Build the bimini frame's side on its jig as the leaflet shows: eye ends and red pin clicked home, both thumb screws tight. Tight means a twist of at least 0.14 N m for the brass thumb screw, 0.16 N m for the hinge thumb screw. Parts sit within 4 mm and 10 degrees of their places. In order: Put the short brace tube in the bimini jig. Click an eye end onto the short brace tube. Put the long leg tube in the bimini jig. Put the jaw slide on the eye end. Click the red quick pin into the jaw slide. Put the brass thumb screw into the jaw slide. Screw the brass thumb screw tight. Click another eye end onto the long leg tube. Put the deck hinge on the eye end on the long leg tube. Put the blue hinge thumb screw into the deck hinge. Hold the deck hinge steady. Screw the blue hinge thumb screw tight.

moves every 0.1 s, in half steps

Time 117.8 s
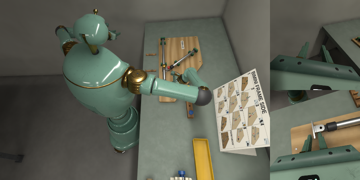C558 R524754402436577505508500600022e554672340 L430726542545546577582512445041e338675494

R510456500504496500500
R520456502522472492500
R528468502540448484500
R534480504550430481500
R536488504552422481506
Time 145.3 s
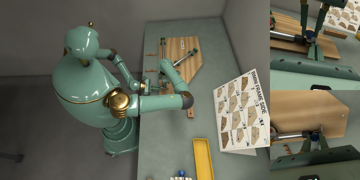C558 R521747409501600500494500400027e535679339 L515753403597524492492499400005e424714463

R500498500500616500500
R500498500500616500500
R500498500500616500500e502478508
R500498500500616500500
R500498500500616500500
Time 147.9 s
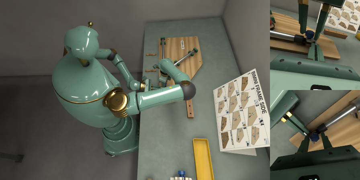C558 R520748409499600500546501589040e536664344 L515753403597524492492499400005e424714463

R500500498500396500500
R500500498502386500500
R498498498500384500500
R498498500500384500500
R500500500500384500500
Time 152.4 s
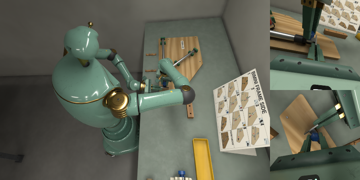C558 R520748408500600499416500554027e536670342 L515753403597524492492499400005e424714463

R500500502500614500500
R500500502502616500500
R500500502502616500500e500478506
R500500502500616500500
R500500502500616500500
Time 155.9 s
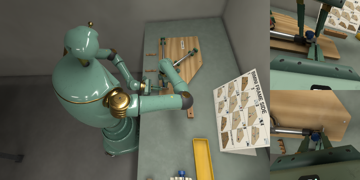C558 R521748409501600500536500407040e535680339 L515753403597524492492499400005e424714463

R500500500502458500500
hold
hold
R500500500500524500500
R500500500500566500500
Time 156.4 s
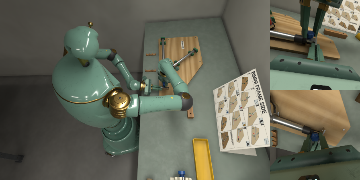C558 R521748409500600500547500412027e535681339 L515753403597524492492499400005e424714463

R500500500500596500500
R500500500500606500500
R500500500500606500500e504480508
R500500500500606500500
R500500500500606500500
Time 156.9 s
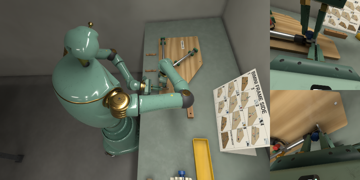C558 R521748409500600500454500411027e536676340 L515753403597524492492499400005e424714463

R500500500500606500500
R500500500500606500500
R500500500500606500500
R500500500500604500500
R500500500500606500500
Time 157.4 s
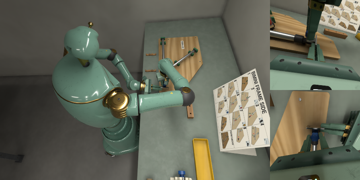C558 R521748408500600500401500490027e536673341 L515753403597524492492499400005e424714463

R500500500500606500500
R500500500500606500500
R500500500500606500500
R500500500500606500500
R500500500500606500500
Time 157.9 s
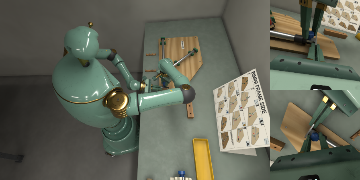C558 R520748409500600500438500579027e536669343 L515753403597524492492499400005e424714463

R500500500500606500500
R500500500500594500500
R500500500500576500500
R500500500500564500500
R500500500500560500500
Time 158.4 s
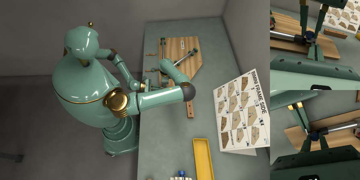C558 R520748409500600500514500599027e536666344 L515753403597524492492499400005e424714463

R500500500500546500500
R500500500500524500500
hold
hold
L500500500500500500500
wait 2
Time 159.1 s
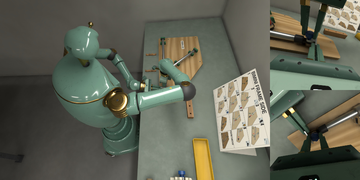C558 R520748409500600500535500594027e536665344 L515753403597524491491499400005e424714464

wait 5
R500500502500500500523 L500500500500500500517
hold
hold
hold
hold
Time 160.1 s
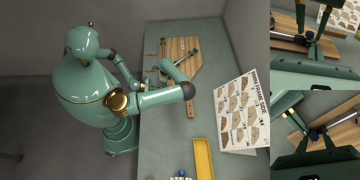C558 R520748409500600500535500594050e536665344 L515753403597524491491499400006e424714464

hold
hold
R500488498 L488492500
R500468496 L468482500
R496448498 L454468507
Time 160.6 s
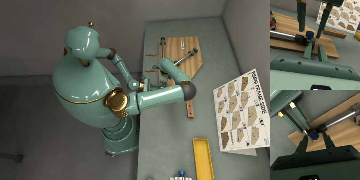C558 R521745409500600500535500594050e536663343 L512751403597524491491499400022e422714465

R490436498 L444454519
R482428494 L448438533
R470426490 L457426548
R464434488 L467428552e471452560
R466446488 L473436546500500500500
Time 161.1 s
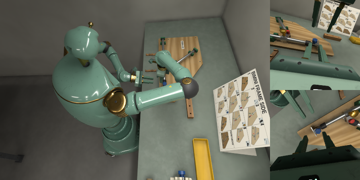C558 R515727407500600500535500594050e536651340 L500735413597524491491499400022e413706480

R474462490 L480452532
R484476494 L486468522
R490488496 L492482512
hold
hold
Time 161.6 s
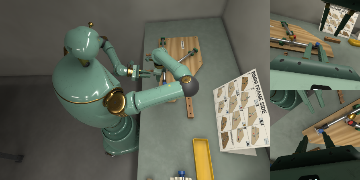C558 R511721405500600500535500594050e535647340 L496727418597525491491499400022e409701485

R500498500
hold
hold
hold
hold
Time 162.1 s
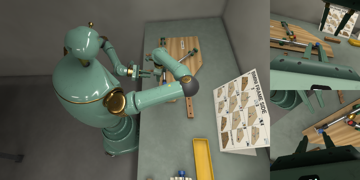C558 R511721405500600500535500594050e535647340 L496727418597525491491499400022e409701485

hold
hold
hold
hold
hold
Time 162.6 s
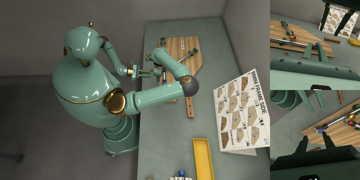C558 R511721405500600500535500594050e535647340 L496727418597525491491499400022e409701485

done
